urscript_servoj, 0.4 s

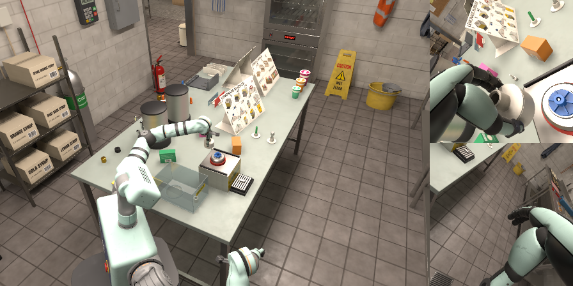R joints 32 85 19 124 136 -111 54, 383 -311 324, -1 0 -100, 87 50 -1, 81, tips 13 -25 95, 18 104 95, 3 105 97. L joints 82 80 -60 80 96 -109 108, 584 484 255, 0 0 -100, -56 -83 1, 51, tips 13 -7 105, 18 -71 106, 3 -70 105. Torso joints 231. Base. Camera 30 -777 1314, 33 72 -61, 91 -42 0
servoj([0.5601, 1.4785, 0.3301, 2.1709, 2.3795, -1.9348, 0.9408]) # right
rq_move(0) # right
set_thumb([0.013, -0.025, 0.095]) # right
set_index([0.018, 0.104, 0.095]) # right
set_middle([0.003, 0.105, 0.097]) # right
servoj([1.4357, 1.3926, -1.0453, 1.3986, 1.6731, -1.8970, 1.8933]) # left
rq_move(94) # left
set_thumb([0.013, -0.007, 0.105]) # left
set_index([0.018, -0.071, 0.106]) # left
set_middle([0.003, -0.070, 0.105]) # left
set_torso([0.231])
set_base([0.000, 0.000, 0.0000])

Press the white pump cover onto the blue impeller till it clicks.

servoj([0.5579, 1.4791, 0.3342, 2.1731, 2.3814, -1.9348, 0.9424]) # right
set_thumb([0.013, -0.026, 0.094]) # right
set_middle([0.003, 0.105, 0.096]) # right
servoj([1.4589, 1.2529, -1.0579, 1.3305, 1.6080, -1.8825, 1.9023]) # left
rq_move(141) # left
set_thumb([0.014, -0.028, 0.102]) # left
set_index([0.017, -0.056, 0.104]) # left
set_middle([0.004, -0.063, 0.104]) # left
